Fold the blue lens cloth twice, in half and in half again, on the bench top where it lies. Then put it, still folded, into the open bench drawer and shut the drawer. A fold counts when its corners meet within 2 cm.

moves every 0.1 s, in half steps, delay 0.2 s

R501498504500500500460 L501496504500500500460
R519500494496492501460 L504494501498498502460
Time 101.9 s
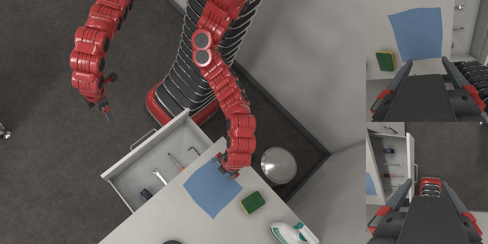C569 R445746346500600500434500575080e455675395 L564779299500600500434500575080e565716348

R549504479488480500460 L511488496495498505460
R577508465480468502460 L517484493493496505466e525500501
R590510459476462501467 L523480492491496508500e535500502
R593508456476460501500 L523480492491494508500e537502503
R595512456475460499500 L522480490489494508500e531498502
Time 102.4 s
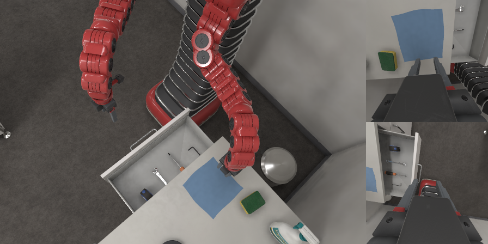C569 R453747342499600493425504566041e458678396 L566777298498600498433500574030e567716348

R593510454475462499500 L518480488491494508500e529500503
R593510456475462499500 L521480490491494508500e527498503
R591506456476462501500 L521480490491496508500e529500505
R596508459476460501500 L522480490491496508500e531502500
R598506461474460501500 L523480492491496508500
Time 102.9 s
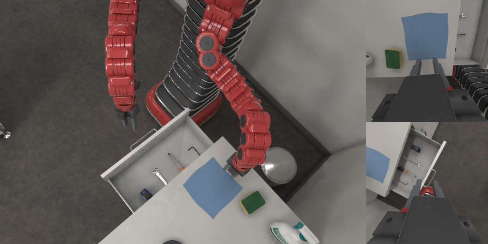C569 R474750332504597477410513541030e467684397 L571774295492599491430501571030e575715349

R601508465474460501500 L521480490491494508500
R600508467473462499500 L523480492489494508500
R602508471475462499500 L521480492491494508500e529504505
R603508473475462499500 L523480494491496508500
R608508478476460501500 L523478492491496508500
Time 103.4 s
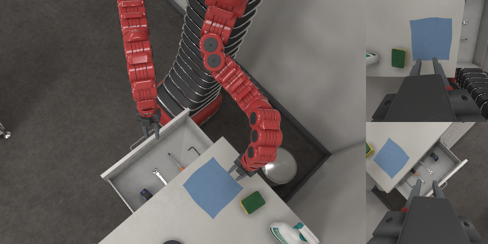C569 R495752323511592463402517511030e476688398 L575770292487598485427501568030e581715350

R608508480476460501500 L523480492492496510500
R609508484476460501500 L523480492492494510500
R607506484474462501500 L523480494491494508500
R612506489474462501500 L523480494491494508500
R612506489474462501500 L525478493491494508500
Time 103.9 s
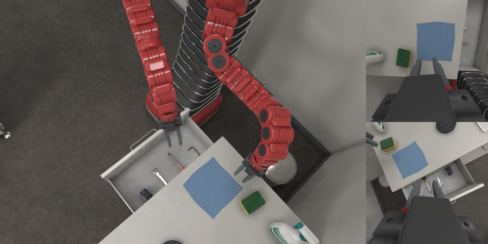C569 R520755317525585453404515476030e487694397 L581766289481596478424500565030e588714351

R615508493476460501500 L525478491491494508500
R615508493475460499500 L522478490489496508500
R613510495476460501500 L522478490489496506500
R615506495476462501500 L523480492489496508500
R613506495476462501500 L523478494491494508500
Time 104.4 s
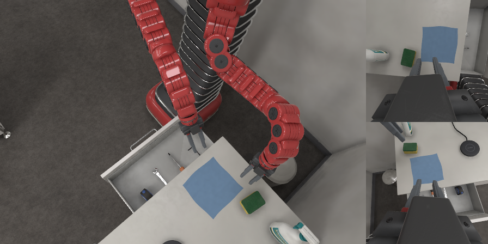C569 R542757315538577448414509450030e495699397 L585762287477593472422500563030e592713352

R591506499480470500500 L520484496
R553504500 L512490500496496503500
hold
hold
L497496505
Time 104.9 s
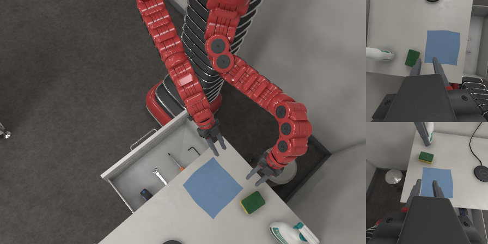C569 R561759313549570448427500432030e506706394 L589759285475591466420500560030e595712354

hold
hold
R501496504 L501496504
R501494506
L499494506
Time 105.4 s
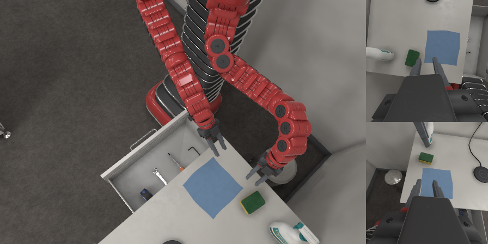C569 R561759313549570447427500432030e506706395 L589759285475591466420500560030e595712354

R501494506
hold
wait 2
R501500504 L501500504
R501508504e502512498 L501508504e503516495
R501522504e502526498 L501522504e503530495
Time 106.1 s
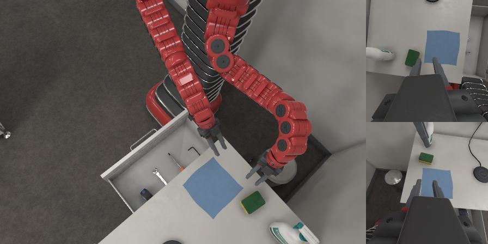C569 R561758313549570447426500432030e506706395 L589759286475591466420500560030e595712354

R499538504e500544498 L500538502e503546495
R498552502e502554498 L500550502e499552496
R498558502e502558498 L500556502e498556498
R501558504e502558498 L499558504e498556498
R501550504e502552498 L499550504e498552498
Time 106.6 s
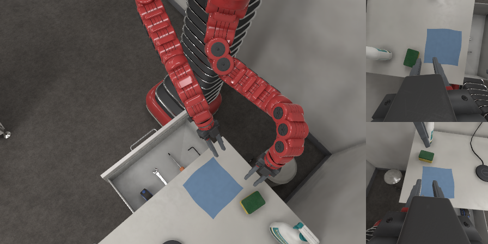C569 R561765313549570447426500432030e506712395 L589765285475591466420500560030e596718354

R501546504e502550498 L499546504e499550496
R499544504e499548496 L500542502e499548496
R499546504e500550498 L500546502e499550496
R499544504e500548498 L500544502e497548496
R501546504e501550496 L499546504e497548496
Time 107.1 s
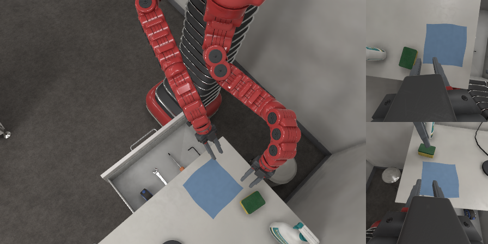C569 R561776313549570447427500432030e506723395 L589777286475591466420500560030e596730355

R501546504e501550496 L499546504e497548496
R501546504e501550496 L501546504e497548496
R501546504e501550496 L500546502e499550496
R500542502e501546496 L500542502e499546496
R498540502e499544496 L501538504e499544496
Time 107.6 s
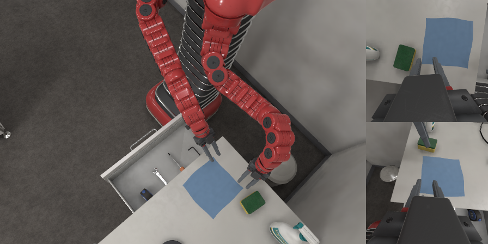C569 R561787313549570447427500432030e506734395 L589788286475591466420500560030e596740355

R500538502e499546496 L501538504e497544496
R499536504e500546498 L499536504e497544494
R501524504 L498526502e497534494
hold
hold
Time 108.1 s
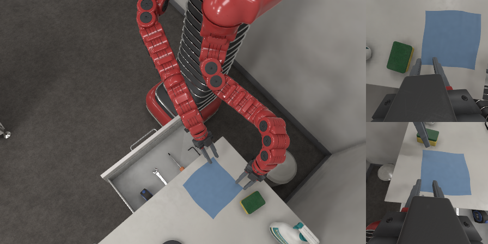C569 R561797313549570447427500432030e506744395 L589797286475591466420500560030e596750354

hold
hold
hold
R500518502 L499518504500502500500
R500536500500498500500 L497534505
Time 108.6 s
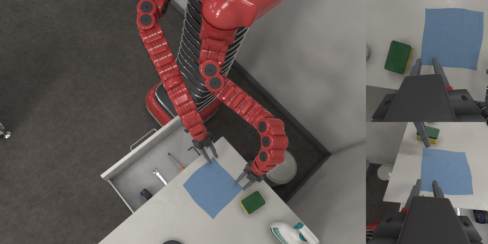C569 R561798313549570447426500432030e506746395 L589799286475591466420500560030e596752354

R500548500 L497546505
R498544498 L496542503
R498534502 L496534503
R498526502 L499524504
R501518504 L499518504
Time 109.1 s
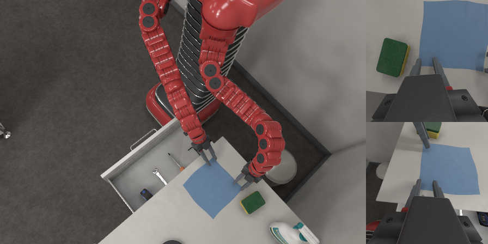C569 R561806313549570448427500431030e507750394 L589806286474591467421500561030e596757355

R501514504 L501514504
hold
R498504502
R498504502
hold
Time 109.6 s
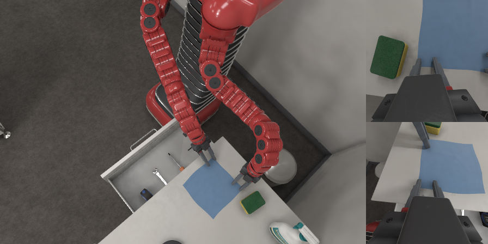C569 R561809313549569448427500431030e507753394 L588810286474591466420500561030e595759356

hold
R498504500500500500497 L499504504500500500497
R496504499 L497504505500500500508
L495504507
R493504497500500502497 L495504505502500500497
R493504497 L493504505
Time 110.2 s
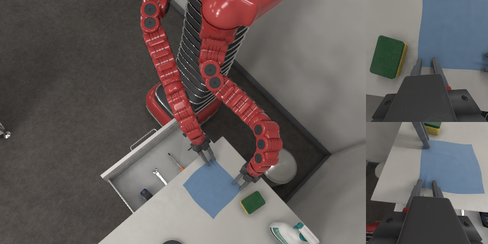C569 R561809312550569447427500431027e507754394 L588810286474590466420500561028e596760356

R493504497500500502497 L493504505
R496504499 L493504505500500500497
R496504499500500502497 L493504507
R493504497 L493504505500500500497
R493504497502500502497 L493504507
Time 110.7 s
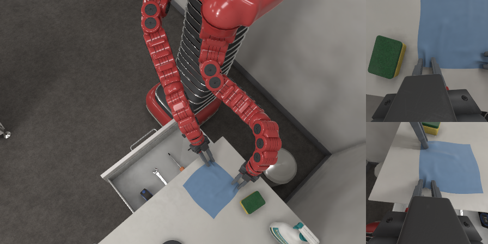C569 R560809312550569447427500431018e507754393 L587810287475590466420501560021e596760357

R493504497 L495504505502500502497
R494504499502502500497 L493504507
R494504499 L495504505502500500497
R494504499500500502497 L493504507
R496504501500500502500 L495504505500500500497
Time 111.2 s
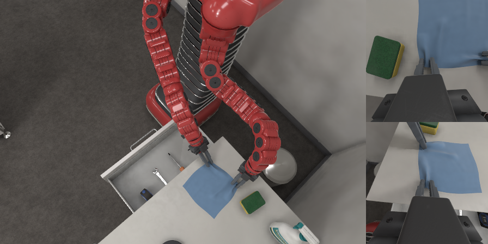C569 R559809310550569447427500432012e507754393 L586810288474590466420500560013e596760358

R498504502500500502497
L499504504500500502497
hold
hold
L501504504502500500500
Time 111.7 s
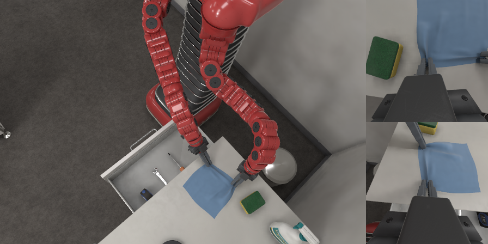C569 R558809310549569447427500432006e507754393 L585810288474590466420500560006e596761359

R499504504500500502508
hold
hold
R499504504502500500500
hold
hold
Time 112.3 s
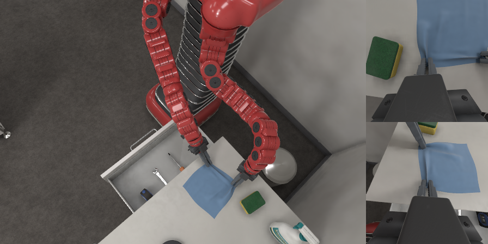C569 R558809310549569447427499432006e507754393 L585810288474590466420500561006e596761359

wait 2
R499504504500500502490 L501502504
R499500504 L501500504
R501490504 L501490504
R501476506502500502500 L503474504500500502500
R508452509505502503500 L505448505491502508500
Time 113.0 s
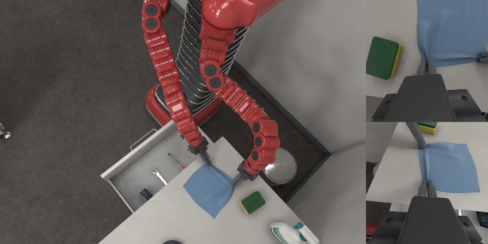C569 R558809310549569447427500432002e506754393 L585810288474590466421500561006e596761359

R513436516507504507500 L507426507482506514500
R520424521510508510500 L510412508475508519490
R524418522510508510500e525398491 L510406508473510521500
R524416522512510510500 L510406508475510521500
R524416520512510508500 L510408508479510518500
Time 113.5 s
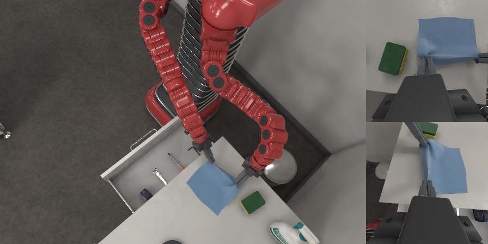C569 R561797312544573449424500435002e509740392 L587796289465584458423500563002e604756364

R526412520509510506500e536424499 L510410508484510513500
R526414521509510506500e535452504 L512412508488512510500e527464493
R527412523507510505500e538466505 L510412508490512510500e524462485
R524418522507510505500e542482504 L510416508491510508500e521464482
R521428516505508503500 L507428507493508507500
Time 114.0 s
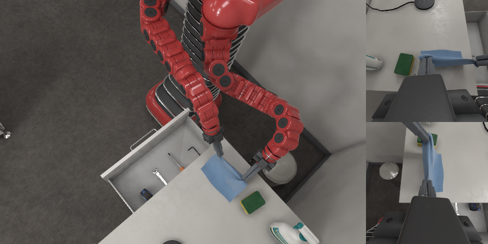C569 R566781316537579451420500440002e514726393 L589779290454575452427500569002e610750366

R515444514505506503500 L505444505495506505500
R515456514503506504500 L505458505497506505500
R510462512e524474499 L503468506496504503500e485470495
R510468510502504502500e522484500 L501470508496502503500e472466501
R505480507e516494497 L499478506496500501500e470472502
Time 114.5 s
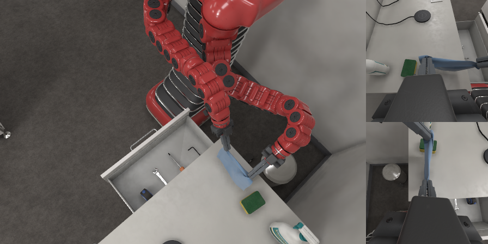C569 R570768319533581452417500444002e520721394 L590766291448570451431500573002e613744364

hold
L498494502
R501496504
L500496502
hold
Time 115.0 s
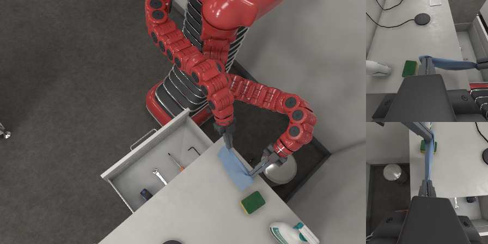C569 R571765320532582452416500445002e523719394 L591763291447569450432500573002e610739365

R498498502
hold
hold
hold
hold
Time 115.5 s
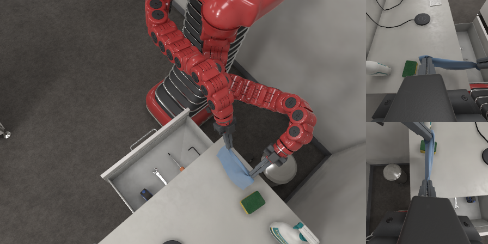C569 R571765319532582452416500445002e523719394 L591763291447569450432500573002e610739364

hold
hold
hold
hold
hold
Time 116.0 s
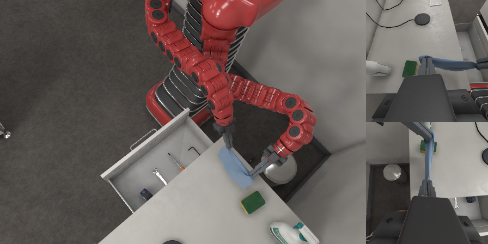C569 R571765319532582452416500445002e523719394 L591763291447569450432500573002e610739364

hold
hold
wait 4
R494516499 L496514499500502500500e505516493
R487534496 L489532494e509532492
R478548490498500500500 L479544488502502500500e508544488
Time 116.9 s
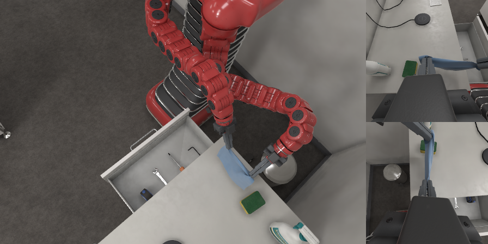C569 R571765319532582452416500445002e523719394 L591763291447569450432500573002e610739364

R473548485 L473542485e504544487
R468544482496500499500 L468540484
R466542480495500497500 L466538482500500500500
R466542482495500497500 L466538480503500495500
R468544482495500497500 L468538480506500491500
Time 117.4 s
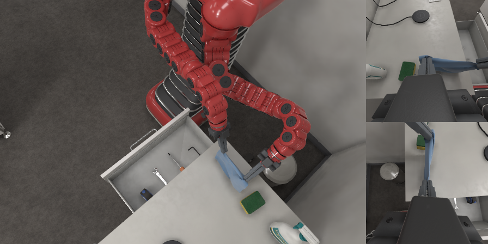C569 R567774316532581451416500445002e520725393 L586771288447570452432500574002e610747362

R470546483493500497500 L470542483514500485500
R475548486493500495500 L475546486519500480500
R477550488493500495500 L478548490524498475500
R478550490493502495500 L480548490523498473500
R480550490493502495500 L482548491523500473500
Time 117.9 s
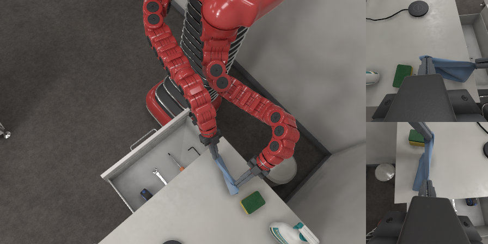C569 R560784312534579449417500445002e515734392 L580781284452576457433499574002e603750357

R480550490493502495500 L484548493522500476500
R480550492491500496500 L487550496517500481500
R482546491491500496500 L489552496
R482542493489500494500 L491552498
R485540495491500494500 L494548499
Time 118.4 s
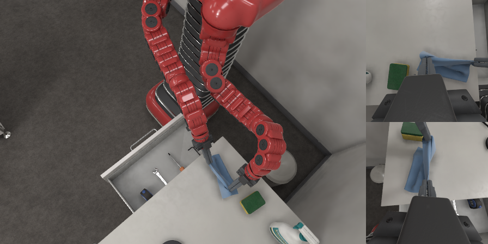C569 R555796309536575445416500445002e511745393 L576792281467590470432499574002e590748346

R489526498 L496534503
hold
R498500502 L500500502
hold
hold
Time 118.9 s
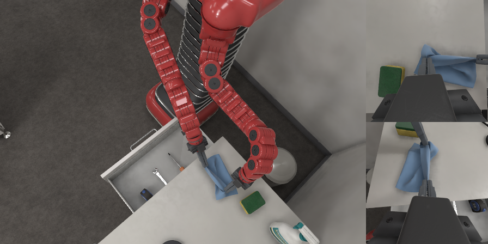C569 R552803307539571441416500445002e508753395 L574801281469591472432500574002e588754346

hold
R512472510502498502500 L512470510490498502500
R524444518507498505500 L526442520482494501500
R533420524509496506500 L538420527474492501500
R536414528510496508500 L540416531472492503500
R534418528512496508500 L540416531472494503500
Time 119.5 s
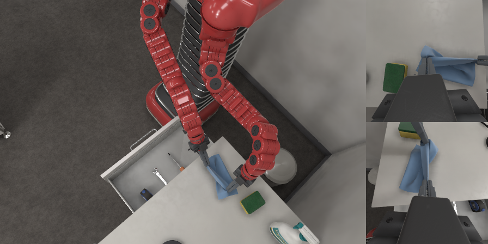C569 R555798309538572443417500444002e509750395 L577796282470589465430505572002e591754350

R538422529512496508500 L541418533474494503500
R541422535512496508500 L546422540475494499500
R547422542510496508500 L551424545479494496500
R550426550510496508500 L557428552482496493500
R555430553510496508500 L562434558486496492500e554480561
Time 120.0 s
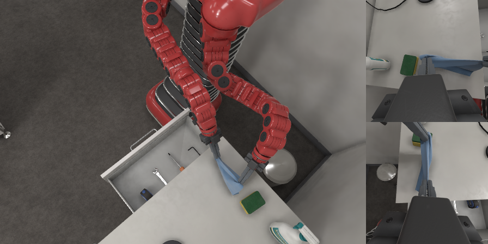C569 R563782315536579450418500442002e515735393 L586779288473580447427518565002e605750365

R560444558509498506500 L567444563489496494500
R562454560507498507500 L571456566489496496500
R565470563 L571468566493498497500
R562480561 L571478566
R562488560502500500500 L571488566
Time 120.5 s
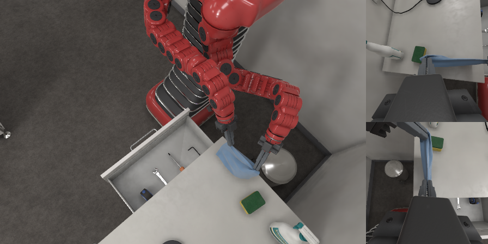C569 R576769326533583455420499440002e523723396 L599767300478576438426528561002e617745380

R562494561 L571494566
R562496562 L573496566
R560498560 L568496560
R541498543 L549496544
hold
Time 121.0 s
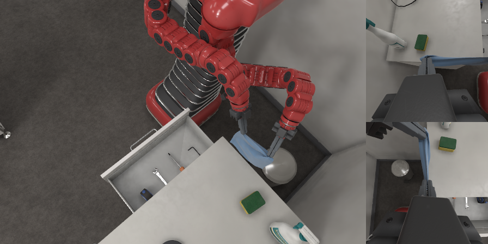C569 R589767338533583456420500440002e532721402 L614765313479575438425529560002e626744393

L508498509
hold
hold
hold
hold
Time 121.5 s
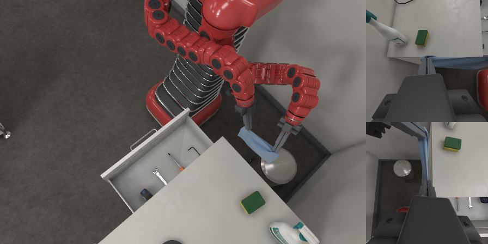C569 R594767341533584456420500440002e535721405 L619765317479575438425528560002e628744397

hold
hold
hold
hold
hold
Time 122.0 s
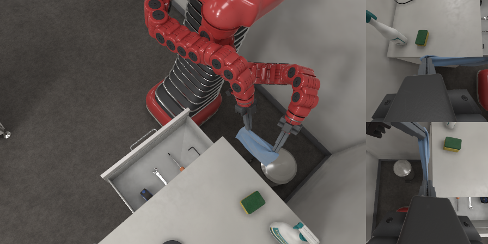C569 R594767342533584456420500440002e535721405 L619765317479575438425528560002e628744397

hold
hold
hold
hold
hold
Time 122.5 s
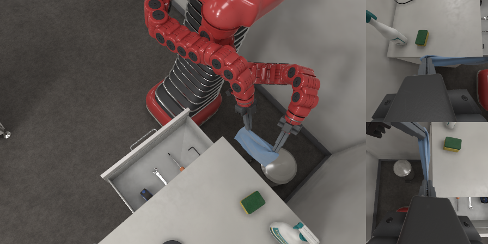C569 R594767342533584456420500440002e535721405 L619765317479575438425528560002e628744397

hold
hold
hold
hold
R496524501 L500522502
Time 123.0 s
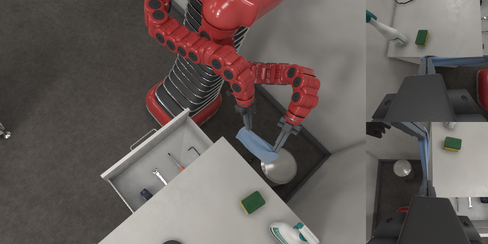C569 R594767342533584456420500440002e535721405 L619765317479575438425528560002e628744397

R494548499 L498546498
R491570496 L493568497
R488570492 L490568492
R479566488 L481562485
R470556481e482540489 L474552479
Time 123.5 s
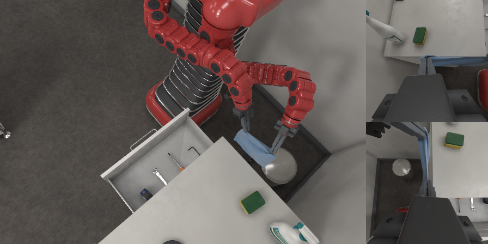C569 R593775341533584456420500440002e535724405 L618773317479576438426528560002e627749398

R462542473498498498500 L464540470
R455528466 L459528465
R454520462498496498500 L454516462
R454514462498496498500 L454510460
R452510462 L452506460
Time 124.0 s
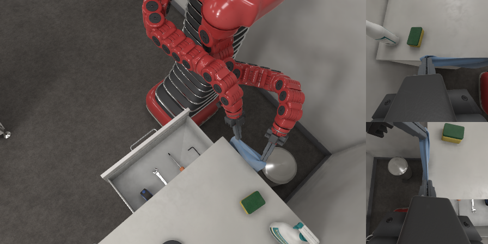C569 R587786335534583456420500440002e531732403 L611784311479576438426528560002e622757396

R452506460498498498500 L453506458
R452504462495498497500 L452504460
R454504462495498497500 L454504460500500502500
R452504462493500495500 L454502462503498504500
R454504462493500495500 L454502462505498505500
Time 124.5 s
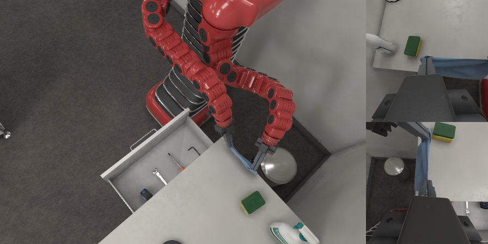C569 R577788327536582455422500438002e524734398 L601786301479576438426528560002e617758388

R454502462493500495500 L456500463507498505500
R454500462493500495500 L456500463507500505500
R454498462493500495500 L456498463507500505500
R456500463493500495500 L456500463507498505500
R456500463493500495500 L456498463507498505500
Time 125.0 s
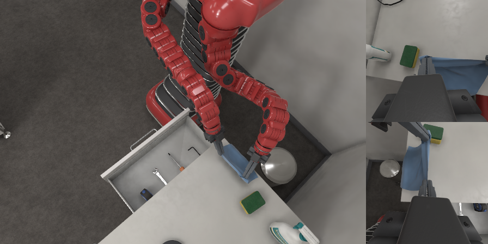C569 R567789318539579452422500438002e516737395 L591787293476578442424522561002e611758377

R456500463493500495500 L456498463507498505500
R456500463493500493500 L456498463507500505500
R457500465493500495500 L457500467505498505500
R471498477 L469498477
R486496490
